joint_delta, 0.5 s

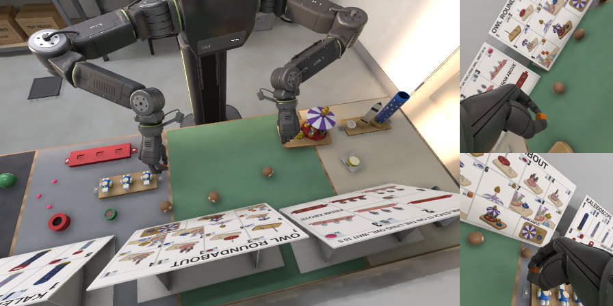R joints 103 78 -110 124 -130 72 -88, 489 -345 111, 8 11 -99, 82 -57 1, 5, tips 12 30 104, 20 45 104, 5 50 105, -8 36 47, -18 35 42. L joints 91 31 -98 108 50 -71 61, 541 53 100, 7 17 -98, -93 37 0, 3, tips 15 -28 104, 13 -50 105, 6 -38 53, -9 -36 47, -18 -35 43. Torso joints 636. Base. Camera 841 -294 726, -45 22 -87, 40 92 3

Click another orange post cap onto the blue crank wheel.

R517360468512502482554495t500518493i499498499m500486492r500499500l500500500 L541579445600493510543497t499481493i503518492m500500500r500500500l500500500 T497 B500500500
